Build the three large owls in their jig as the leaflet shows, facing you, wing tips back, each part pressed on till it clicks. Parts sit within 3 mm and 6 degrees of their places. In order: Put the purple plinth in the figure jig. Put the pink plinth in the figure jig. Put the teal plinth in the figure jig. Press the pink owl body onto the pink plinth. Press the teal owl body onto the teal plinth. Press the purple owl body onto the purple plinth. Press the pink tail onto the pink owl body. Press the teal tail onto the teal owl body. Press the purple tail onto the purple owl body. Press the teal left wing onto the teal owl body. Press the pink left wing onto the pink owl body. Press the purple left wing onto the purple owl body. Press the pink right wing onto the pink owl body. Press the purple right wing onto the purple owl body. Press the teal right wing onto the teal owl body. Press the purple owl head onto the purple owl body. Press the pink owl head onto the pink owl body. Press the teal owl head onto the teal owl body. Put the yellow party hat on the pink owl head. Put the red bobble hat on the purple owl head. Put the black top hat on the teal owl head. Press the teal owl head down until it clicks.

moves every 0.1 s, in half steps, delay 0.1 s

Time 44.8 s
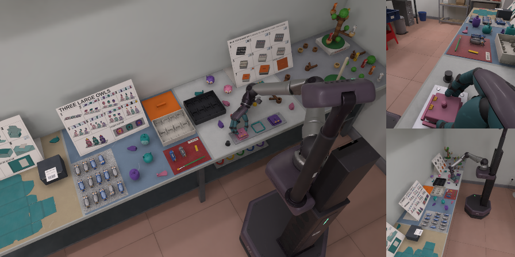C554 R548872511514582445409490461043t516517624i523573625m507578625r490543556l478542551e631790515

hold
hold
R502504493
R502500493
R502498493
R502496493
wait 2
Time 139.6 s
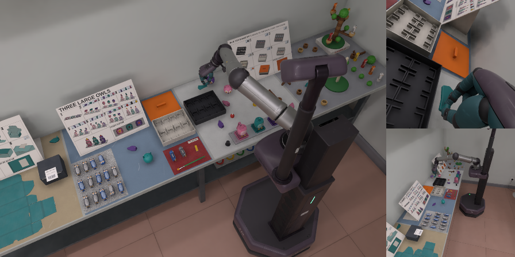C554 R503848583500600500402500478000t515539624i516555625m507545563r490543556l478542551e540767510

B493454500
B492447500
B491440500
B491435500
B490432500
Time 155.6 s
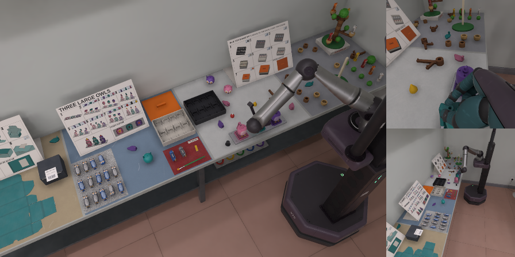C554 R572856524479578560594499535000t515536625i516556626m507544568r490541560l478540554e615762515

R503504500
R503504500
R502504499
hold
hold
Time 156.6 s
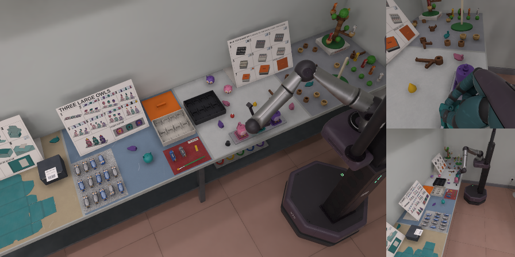C554 R572858525480578560594498534000t515536624i516557626m507544567r490541560l478540554e614763515

Rt500496500i500503500
hold
hold
hold
R502498499501498502500i500502500m500500502r500500502l500500502
R503498498509496505500i499502500r500499504l501499503
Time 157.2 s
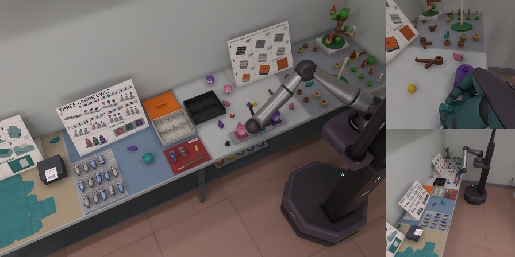C554 R572858525480578560594498534005t515532624i516560626m507544567r490541560l478540554e614763515

R504498499519494511500m500500502r500499505l501498503
R506498498519496511500m500500502r500499503l501499503
R504496499m500500502r500500502l500500502
Rm500500502
Rm500500502r500500501l500500501
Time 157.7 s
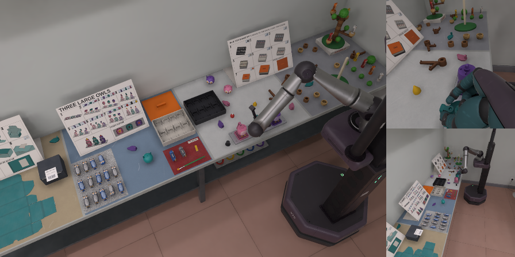C554 R572857525474571566593500536006t515532624i515562626m507544570r490540565l479539559e613763513

R502498499m500500502
Rm500500502
Rt500504500i501494500m499500502
hold
R502500499t500504500i501494500m500500501
Rt500504500i501494500
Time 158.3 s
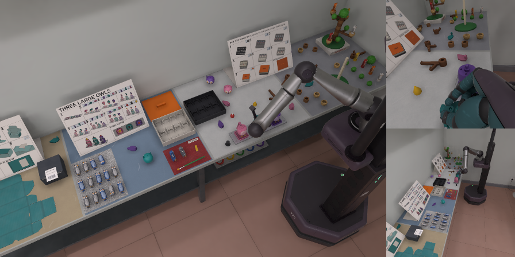C554 R572857525474571566593500536001t515535624i516557626m506543574r490540566l479539559e613763512

Rt500501500i500497499
Rt500505498i501493497m500500499r500500499l500500499
R502502499t501509497i502490495m500500497r500500497l501500497
R502504499t501511496
Rt501512496i501492496m500500497r500500497l501501497
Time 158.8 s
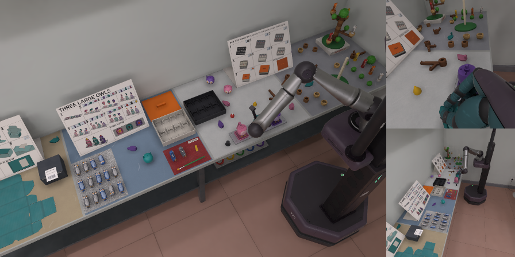C554 R572858525474571566593500536000t515535624i517554626m506543572r490540564l479539557e613763512

R502504499m500500497r500500497l501500497
Ri502489496m500500497
Rt501510497i502487495m500500497r500500497l500500498
R503502500m500500497r500500497l500500498
Rm500500497l500501498
hold
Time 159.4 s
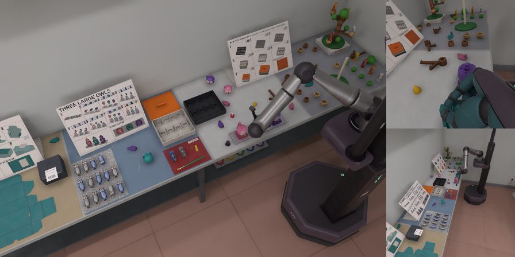C554 R572858525474571566593500536000t516537624i516555625m507544566r491540558l479539553e613763512

Rm500500497r499501499l500501499
Rt500508498i502490497m500500498
R503500500t500503499i501497499m500500501r500500499
R503496500t500499500i500501500r501499501l500499501
R503492500t500497500i499503500
R503488500t500496500i499504500
hold
Ri499504500m500500501r500500501l500500501
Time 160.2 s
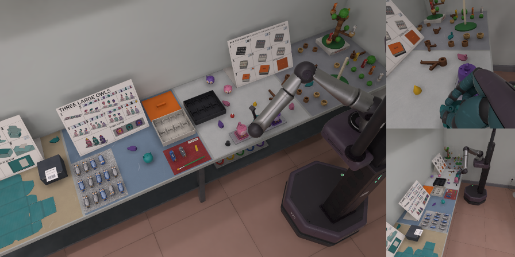C554 R572857525474571566593500536003t516533624i516559626m507544566r491539558l479539553e613762512

Rm500501503r499500503l500500502
Rm500501504l500501504
Rt499500501m500501504l500500503
Rr500500502l500500503
R502484499t499499500i500501499m499500502r500500502
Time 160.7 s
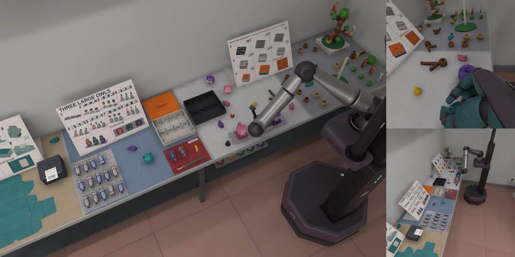C554 R572857525474571566593500536006t516532624i515562626m507545570r490539561l478540556e614762513

R504460499i500501500m499500502r500500502l500500502
R511428501500496503500i500501500r500500502
R523400507498494504500t500499500r500500502
R546384517499488508500m500499501l501500501
R575382530498480514500r500501501
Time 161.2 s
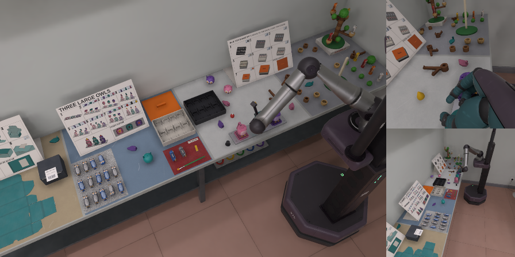C554 R573848525473571565593501538008t515531624i515563626m506545572r490539565l478539559e617755513

R603396543499472518500m500499501r500501501
R623414555502466522500
R635434567503462520500m500500501
R636450578505460519500e672392491
R634464588505460516500
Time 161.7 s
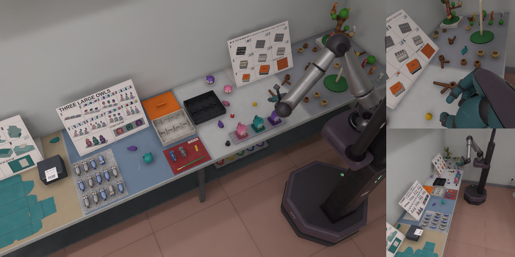C554 R591828534452566558583512555008t515531624i515563626m506544574r490540566l479539559e644728518

R630474599506460511500
R620482609507462505500
R612488618506462498500
R601494627507464492500
R590496636507464489500
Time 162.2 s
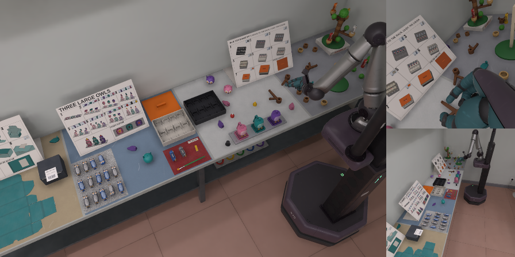C554 R615822554432559544563515576008t515531624i515563626m506544574r490540566l479539559e675713511

R579498641506466485500
R571500648506468482500
R564500651504470479500
R558502656504472476500
R550502659503472475500
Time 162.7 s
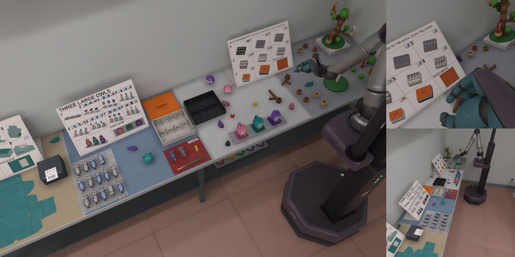C554 R630822582430565529544507590008t515531624i515563626m506544574r490540566l479539559e688712513

R544504662503474472500
R540506663503474472500
R534506662502474470500
R530510660500476472500
R527512660499476470500
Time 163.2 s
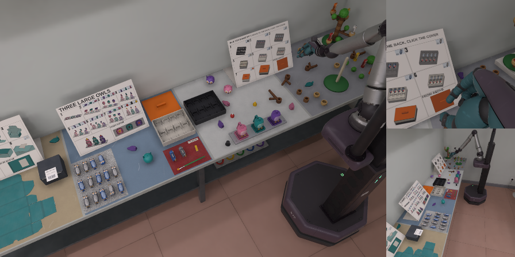C554 R639824617440579516524499597008t515531624i515563626m506544574r490540566l479539559e696722531

R523516658498476468500
R520520657498476468500
R518526657498478468500
R516534656498478468500
R513544645496480470500
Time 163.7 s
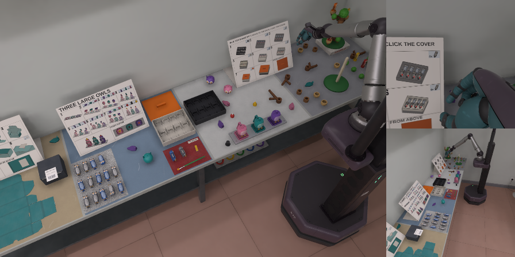C554 R644829649457590505507498600008t515531624i515563626m506544574r490540566l479539559e694740551

R511556632498482471500
R507564605497486477500
R503566572500490484500
R501554540501494492500
R499534518
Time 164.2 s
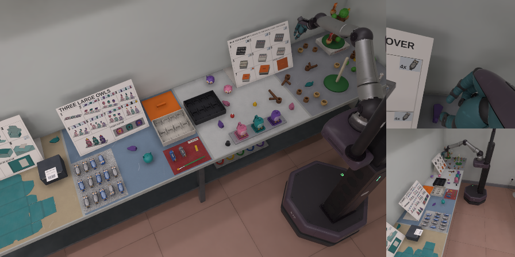C554 R647841672473596498495500600008t515531624i515563626m506544574r490540566l479539559e688765565

hold
R497504500
hold
hold
hold
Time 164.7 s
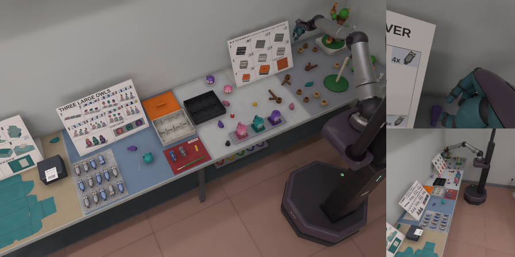C554 R647844674474597499494500600008t515531624i515563626m506544574r490540566l479539559e687767565

hold
hold
hold
R499498496
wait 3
R504512499500492500500
R508530501500484500500
R510564500500482500500
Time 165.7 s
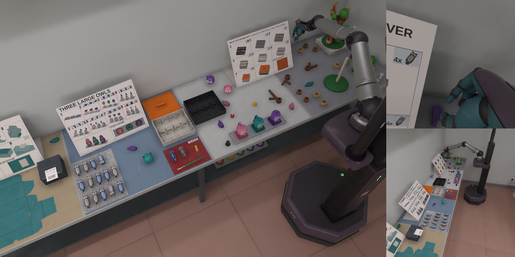C554 R647845673474597498493500600008t515531624i515563626m506544574r490540566l479539559e688769566

R508592501
R504598499500494500500
R500586497
R500554497
R500528497
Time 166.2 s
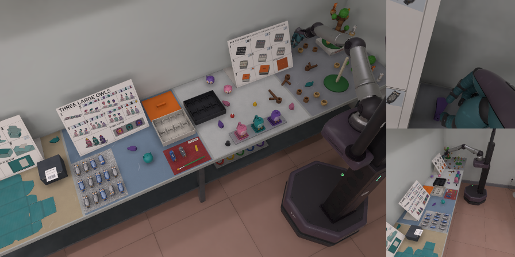C554 R648860674474597496485500599008t515531624i515563626m506544574r490540566l479539559e690780568

hold
hold
hold
hold
R499514498500498500500
R499528498
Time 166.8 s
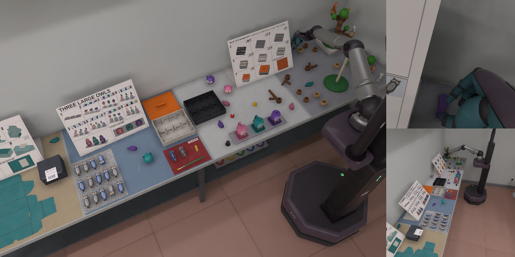C554 R648864674474597496485500599008t515531624i515563626m506544574r490540566l479539559e689782569

R498536497
R499530498
R500526497
R500522497
R500524497
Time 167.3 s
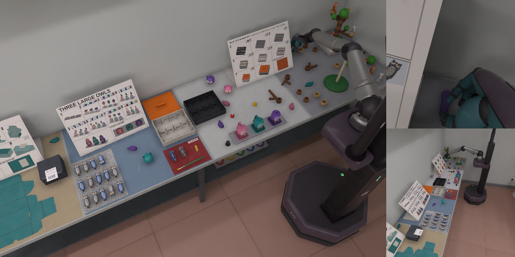C554 R648870674474597496484500599008t515531624i515563626m506544574r490540566l479539559e689787569

R500522497
hold
hold
hold
hold
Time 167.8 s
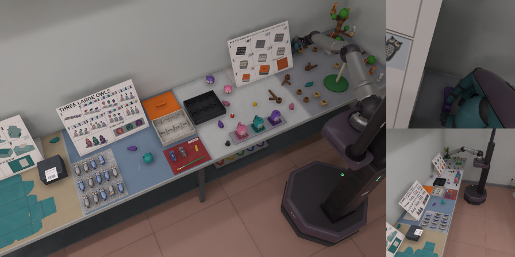C554 R648874674474597496485500599008t515531624i515563626m506544574r490540566l479539559e688790570

Rt500504500i500495500
hold
Rt500504500i500494500
Rt500504500i501494500
Rt500504500i501494500
Rt500504500i501494499
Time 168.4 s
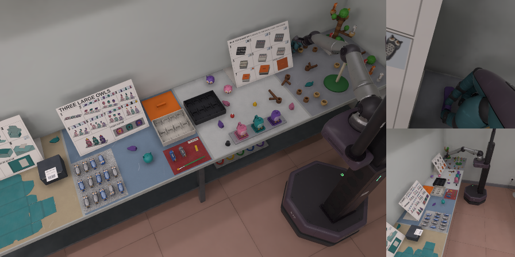C554 R648874674474597496485500599000t515535624i516557626m506544574r490540566l479539559e688790570

Rt500501500i500497499
Rt501506498i501493497m500500499r500500499l500500499
Rt501512495i502488495m500500497r500500497l500500497
Rt502515494i503486494
Ri502487495m500500497r500500497
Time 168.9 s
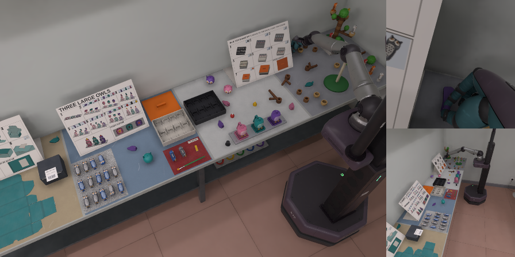C554 R648874674474597496485500599000t515537624i516553625m506544573r490540565l479540558e688790570

R500494497m500500497r500500497l501501498
R500488497m500500497l501501498
R502478499m500500497r500500497l500501498
R502466499
R502452499t502513496m500500497r500500497l500500498
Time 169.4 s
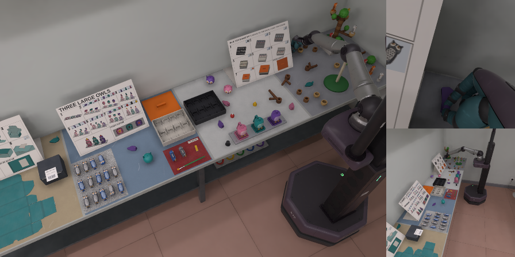C554 R648873674474597496485500599000t515538624i516553625m506544568r490540560l479541555e689789570

R500448497
R500452497m500500497r500501498l500501498
R500462497
Rt503513495m500501497l500501498
Rr499501499
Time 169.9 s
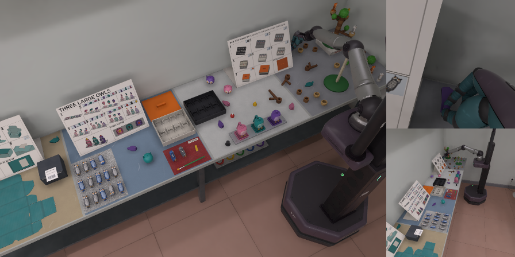C554 R648863674474597496485500599000t515538624i516553625m506544564r491541557l478542552e689782569

hold
hold
R508498484503494498500r500502499
R515498465508488497500
R530500441512480493500
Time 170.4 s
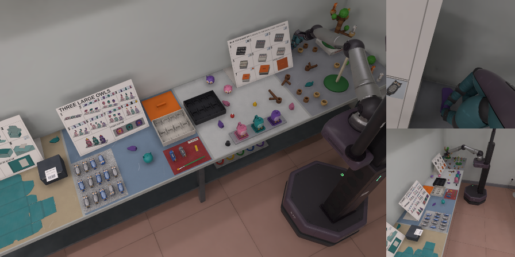C554 R648863673475597496484500599000t516538624i516553625m506545563r490542556l478542551e690781569

R536506426515476493500
R532526431515476493500
R522548447512482496500
R512556470
R506552485
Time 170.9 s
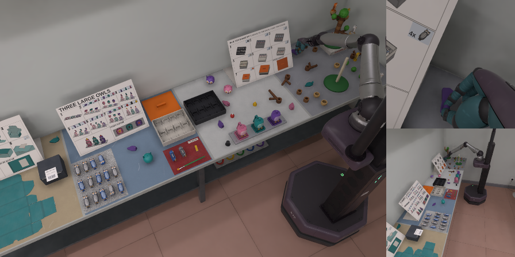C554 R654868661480598502469492595000t516538624i516553625m506545563r490543556l478542551e704773566

R502532493500498500500
hold
hold
hold
hold
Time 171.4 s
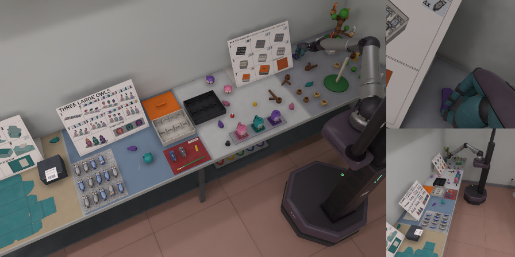C554 R655873660480598502468491594000t516538624i516553625m506545563r490543556l478542551e705776566

Rt500506498i501493498
Rt499500500i500499500
Rt500498500i500502500
Rt500496500i499504500
Rt501492500i499510499m500500502r500499502l500499501
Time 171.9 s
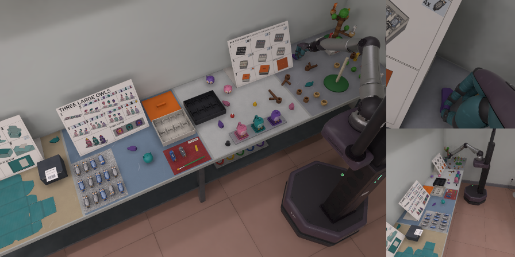C554 R655874660480598502468491594000t515536624i516554626m506545563r490543556l478542551e705776566

Rt500492500i499510499m500497504r500496503l500498505
Rt500497500i499507500m500499505r500499505l500499504
Rm500499508r500499503l501498504
R500486500r500501505l501499504
R500464497502500499500i500499500m500500505l501499504
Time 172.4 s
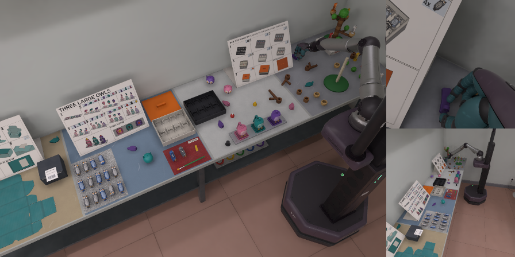C554 R655874660480598502468491594010t515529624i515565625m506543568r490541560l478540555e705776566

R500436497509496495500r500501503
R498416494523488490500m500500502r500500502l500500502
R499414493539480482500
R497426490554474475500
R496446488562470469500r500499501
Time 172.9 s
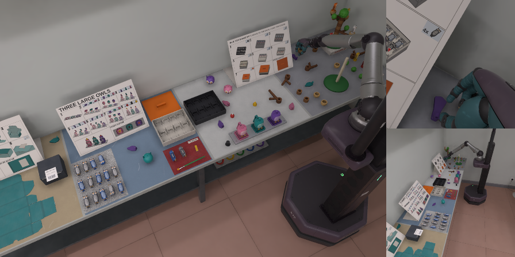C554 R655862660484598511463484591009t515530624i515565625m506543574r490541565l479539559e706767563

R496462488567470465500
R496472488566470461500
R496480488566472458500
R496486488565472456500
R497492487564474455500
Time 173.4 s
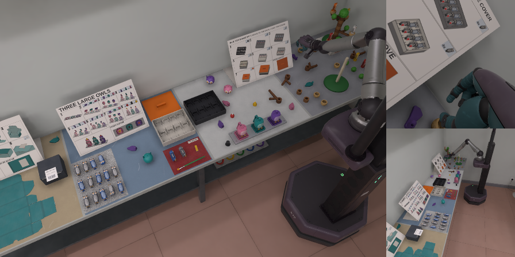C554 R655853660501586552438460568009t515530624i515564625m506543574r490540566l479539560e705758560

R498494488561474451500
R500496490560476447500
R498500491555474444500
R499502493548470439500
R501504494535464439500
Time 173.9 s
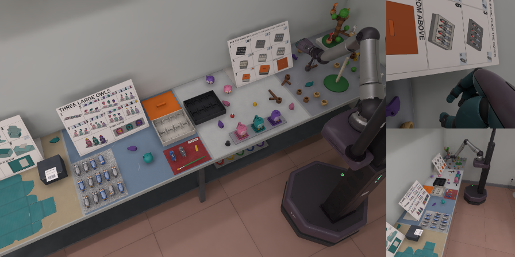C554 R655851659513550586412466534009t515530624i515564625m506543574r490540566l479539560e693759562

R503504495521458437500
R503504498502452442500
R506506498484448451500
R508510501469444464500e482490497
R512516503457444475500e471512505
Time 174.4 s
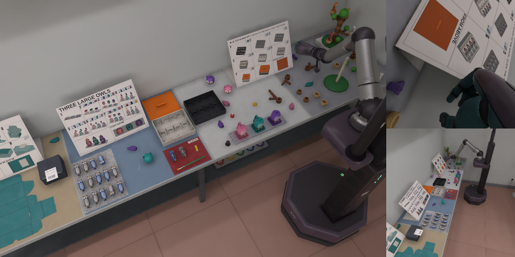C554 R654852659503538593400499504009t515530624i515564625m506543574r490540566l479539560e690757562

R511524504451444483500
R510540503448448493500
R512552498452456497500
R510560497463470501500
R506554495477482503500
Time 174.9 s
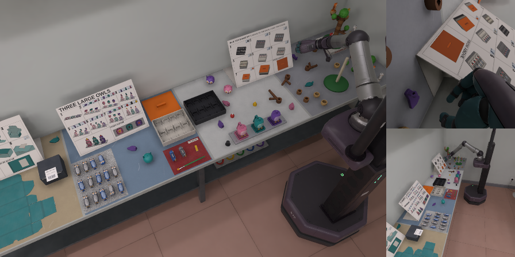C554 R655858659476564573406505466009t515530624i515564625m506543574r490540566l479539560e686766565

hold
R500516497
hold
hold
hold
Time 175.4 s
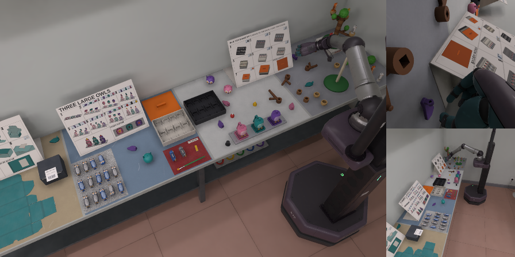C554 R655866659470571564409500458009t515530624i515564625m506543574r490540566l479539560e687777568

R496514498500502500500
R492530496500504497500
R492538496
R495532497
R500526497500502500500
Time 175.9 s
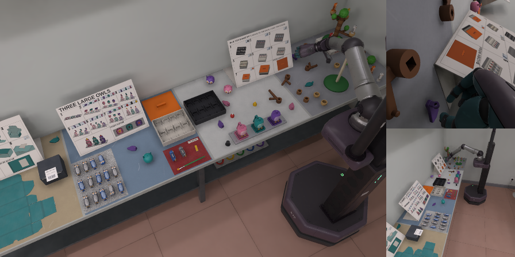C554 R654870659472571565409501460009t515530624i515564625m506543574r490540566l479539560e686780568

R500524497
R500522497
R500522497
R500516497
hold
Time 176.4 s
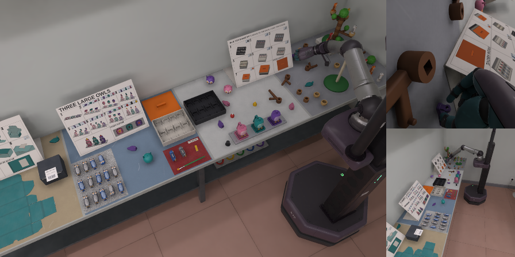C554 R654876658472571565408500460009t515530624i515564625m506543574r490540566l479539560e686783569

hold
hold
Rt500503500i501495500
hold
Rt500503501i501495500
Rt500503500i500495500
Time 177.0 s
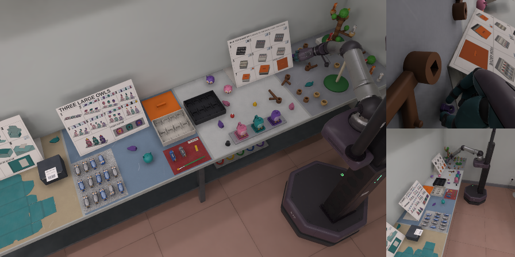C554 R654876658472571565408500460004t515532624i516560626m506543574r490540566l479539560e686784569

Rt500504500i500495500
Rt500503499i500496499
Rt501507498i501493497m500500498r500500498l500501498
Rm500500497r500500497l501500497
Rm500500497l501500497
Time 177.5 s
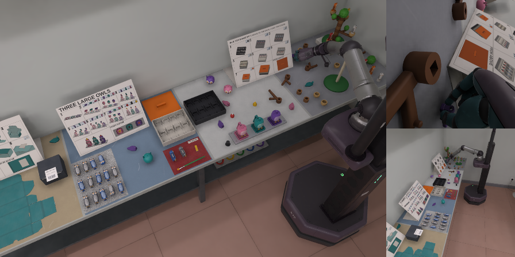C554 R654876658472571565408500460001t515534624i516557625m506543572r490540564l479539558e686784569

R502496499t500508498i501493498m500500497r500500497l501500498
R502492499t500506499i501495499m500500497r500500497l500500498
R502482499m500500497
R500472497t501504499m500500497r500501498l500501498
R499458498
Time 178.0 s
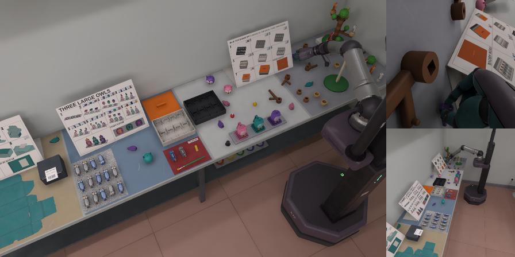C554 R654874659472571565408500460000t515535624i516557625m506544568r490540560l479539555e686782569

R499450498
R499450498t501506498i501495498r499501499
R500456497m500501499
R500470497i500494498
Rl500500499
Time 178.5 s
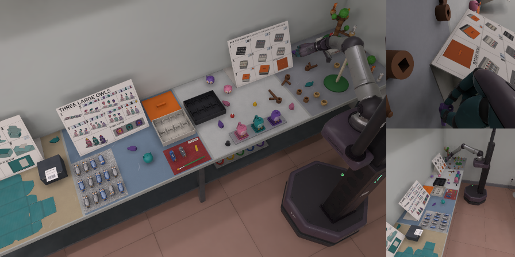C554 R654866659472571565408500460000t515536624i517556625m506544567r490541559l479540554e685776568

hold
Rt500506498i501494498m500500499r500501499
Rt500507498
Ri501493498m500500499r500501499l500501499
R499484496i501494498
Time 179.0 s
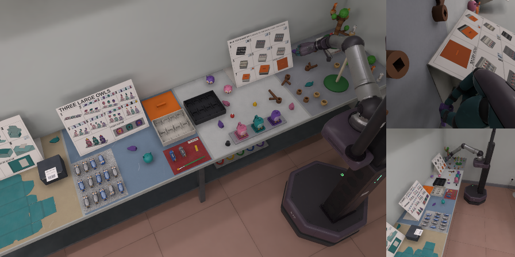C554 R654865658472571565408500460000t515536624i516556625m507545565r490542558l478541553e685775567

R498460491500504500500t501506499
R493430475500512503500i501495499l501500500
R487410454498526504500m500500501r500499500e491378456
R478404428493538508500r500499501l501499501
R474410403489550512500t501507498i501493498
